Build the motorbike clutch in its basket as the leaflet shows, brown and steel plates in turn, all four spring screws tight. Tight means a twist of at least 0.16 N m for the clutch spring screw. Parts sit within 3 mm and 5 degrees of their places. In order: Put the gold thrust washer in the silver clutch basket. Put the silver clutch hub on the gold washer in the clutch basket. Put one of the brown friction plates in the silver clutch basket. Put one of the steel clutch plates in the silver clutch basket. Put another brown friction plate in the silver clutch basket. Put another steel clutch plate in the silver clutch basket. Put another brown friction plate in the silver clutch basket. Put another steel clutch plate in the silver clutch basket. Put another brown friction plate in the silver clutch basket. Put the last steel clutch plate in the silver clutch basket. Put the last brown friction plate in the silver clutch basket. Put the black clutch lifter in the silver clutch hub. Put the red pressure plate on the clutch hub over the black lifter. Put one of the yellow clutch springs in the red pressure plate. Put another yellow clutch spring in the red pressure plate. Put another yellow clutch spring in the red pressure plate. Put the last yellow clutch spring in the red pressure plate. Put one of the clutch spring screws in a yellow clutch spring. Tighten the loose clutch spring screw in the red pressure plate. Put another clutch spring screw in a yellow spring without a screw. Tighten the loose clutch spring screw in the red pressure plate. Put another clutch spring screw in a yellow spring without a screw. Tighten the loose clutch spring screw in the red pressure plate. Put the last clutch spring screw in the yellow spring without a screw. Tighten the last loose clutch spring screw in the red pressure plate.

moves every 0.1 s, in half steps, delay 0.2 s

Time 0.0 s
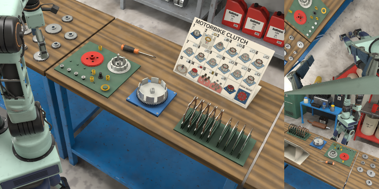C546 R410712519500600504542504409138e419632429

hold
B503498504
B509493514
B518487528
B528482542
B536477553
B542473562
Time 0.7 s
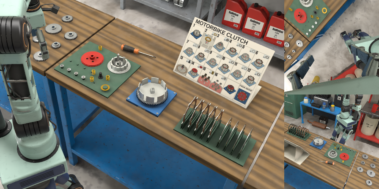C546 R411712517500600504547504412138e423632428

B547471569
B549470572
B549470572
B547470570
B543473565
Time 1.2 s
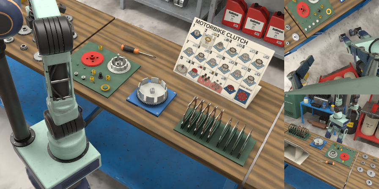C546 R419712514499600504568504427138e451632430

B538476557
B531480546
B522485534
B514490522
hold
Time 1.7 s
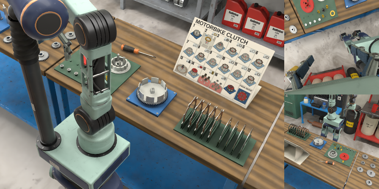C546 R425712512498600504582504443138e477632438

hold
hold
hold
hold
R515522514500500500460
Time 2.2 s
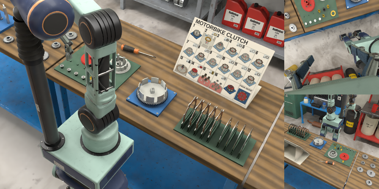C546 R426712512498600504583504445138e480632440

R530546527500500500460
R542562537498500500460
R549570542500500500460
R549574544500500498460
R549574544500500498460
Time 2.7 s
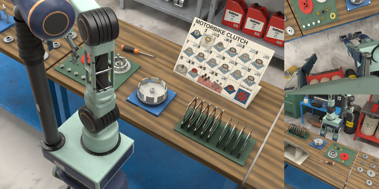C546 R434724519497600503584504445105e478632443

R549572544500500498468
R551572543
R551572543
R549570544
R549572544500500498500
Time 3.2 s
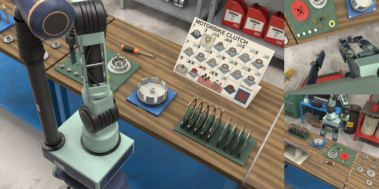C546 R446743530499600501584502445059e471632453

R547572544
R549572544
R549572544502498500500e475528572
R547572542500498498500
R542570539
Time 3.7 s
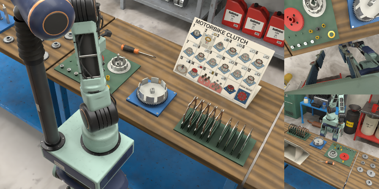C546 R460763542499600500584501445059e463637471

R532568529
R521562516
R510552508
R503540504
R500526500
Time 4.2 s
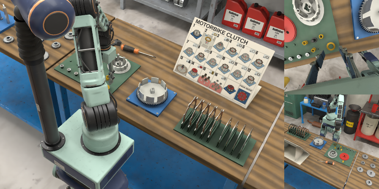C546 R469781550500600499584500446059e460647490

R498512500
hold
hold
hold
R500512500
R498526500
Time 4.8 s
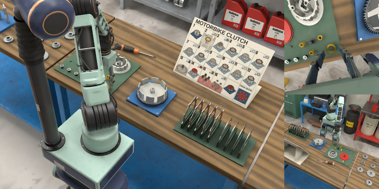C546 R469786550500600500584500446059e459649494

R498534500
R500530500
R500518500
hold
hold
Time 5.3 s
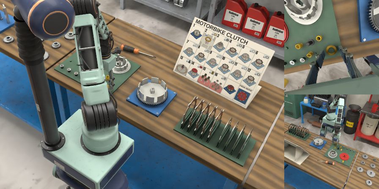C546 R469793551500600500584500446059e459653498

hold
R500500500500500500460
R500500500500500500460
R500500500500500500460
R500500500500500500460
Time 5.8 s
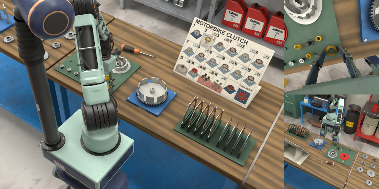C546 R468793551500600500584500446052e459653499

R506504497498500498490
R502504498500500500490
R502504498500500500490
R500504500500500500490
R502504498498500498476
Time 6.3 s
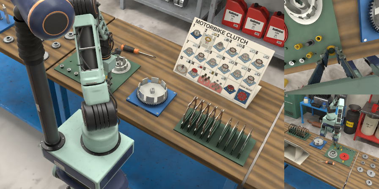C546 R468793551500600501584501446026e459653498

hold
hold
hold
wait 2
R502502498500500500534
hold
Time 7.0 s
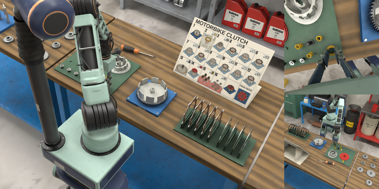C546 R468793551500600500584500446024e459653499

R502500500
hold
hold
hold
hold
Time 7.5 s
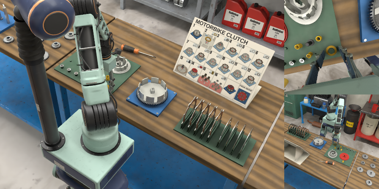C546 R469793551500600500584500446058e459653498

hold
R498504500
R498508500
hold
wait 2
R500500498500500500460
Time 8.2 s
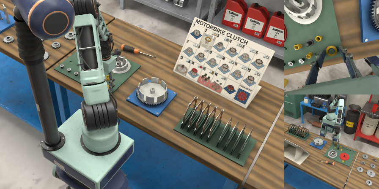C546 R468794551500600500584500446058e459653499

R500500498500500500460
R500500500500500500460
R500500500500500500460
R500500500500500500490
R500500500500500500490
R500500500500500500490
